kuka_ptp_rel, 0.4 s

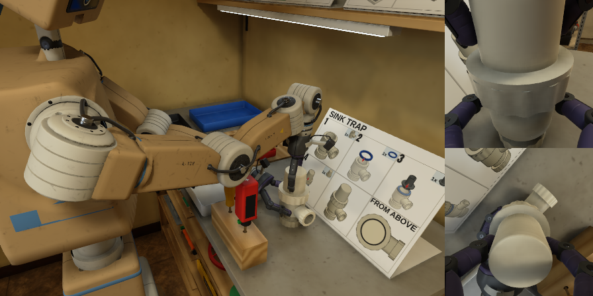R joints 62 -16 -7 47 -6 -110 161, 533 -110 141, 0 0 -100, -73 -68 0, 52, tips 0 -34 145, 0 35 146. L joints 42 -5 -46 41 -26 9 107, 536 -114 60, 46 -85 -26, -88 -47 0, 61, tips 0 42 146, 0 -36 146. Torso joints 571. Base. Camera 63 -688 624, 36 81 -47, 91 -41 -1

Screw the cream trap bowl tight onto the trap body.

R: PTP_REL {A1 0.58, A2 0.07, A3 -6.93, A4 -1.21, A5 19.85, A6 0.28, A7 -3.79}
R: GRIP(38.0)
L: PTP_REL {A1 0.05, A2 -0.03, A3 -0.01, A4 -0.11, A5 -0.01, A6 0.05, A7 -0.01}
L: GRIP(46.6)
